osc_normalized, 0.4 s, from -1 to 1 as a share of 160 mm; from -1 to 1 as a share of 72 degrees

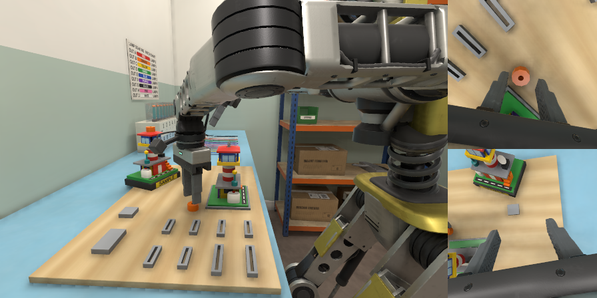R 449 -210 201, 49 8 -87, 16 -99 -1, 66. L 467 56 50, 0 0 -100, 61 -79 0, 40. Base. Camera 349 543 274, 8 -97 -22, -100 -8 0

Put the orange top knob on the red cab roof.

[0.048, -0.103, -0.084, -0.004, 0.002, 0.013, -0.20, 0.000, 0.000, 0.000, 0.000, 0.000, 0.000, 0.27, 0.000, 0.000, 0.000]
